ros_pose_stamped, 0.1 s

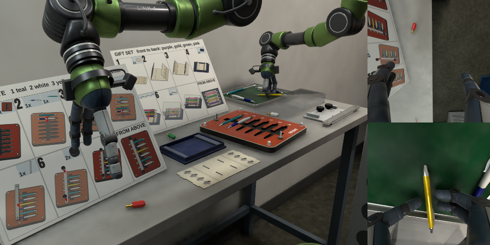R 468 -208 9, -11 -7 -99, 35 -94 3, 25, tips 0 -21 129, 12 20 131, -12 21 130. L 120 828 187, 0 0 -100, -99 13 0, 126, tips 0 75 145, 12 -74 147, -12 -74 147. Base. Camera -395 1100 449, 69 -64 -34, -68 -73 -1
right_pose: {position: {x: 0.4680, y: -0.2081, z: 0.0089}, orientation: {x: 0.982, y: 0.174, z: -0.062, w: 0.026}}
right_gripper: {position: 0.0250}
right_thumb: {thumb_x: 0.0000, thumb_y: -0.0215, thumb_z: 0.1287}
right_index: {index_x: 0.0115, index_y: 0.0202, index_z: 0.1305}
right_middle: {middle_x: -0.0115, middle_y: 0.0210, middle_z: 0.1305}
left_pose: {position: {x: 0.1202, y: 0.8275, z: 0.1873}, orientation: {x: 0.659, y: -0.752, z: 0.000, w: 0.001}}
left_gripper: {position: 0.1261}
left_thumb: {thumb_x: 0.0000, thumb_y: 0.0752, thumb_z: 0.1454}
left_index: {index_x: 0.0115, index_y: -0.0741, index_z: 0.1465}
left_middle: {middle_x: -0.0115, middle_y: -0.0741, middle_z: 0.1465}
base: {forward: 0.0000, left: 0.0000, turn_left: 0.000}

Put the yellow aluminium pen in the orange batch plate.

right_pose: {position: {x: 0.4677, y: -0.2088, z: 0.0045}, orientation: {x: 0.982, y: 0.174, z: -0.061, w: 0.026}}
right_gripper: {position: 0.0174}
right_thumb: {thumb_x: 0.0000, thumb_y: -0.0174, thumb_z: 0.1288}
right_index: {index_x: 0.0115, index_y: 0.0166, index_z: 0.1307}
right_middle: {middle_x: -0.0115, middle_y: 0.0170, middle_z: 0.1306}
left_pose: {position: {x: 0.1200, y: 0.8275, z: 0.1872}, orientation: {x: 0.659, y: -0.752, z: 0.000, w: 0.001}}
base: {forward: -0.0001, left: 0.0000, turn_left: 0.000}
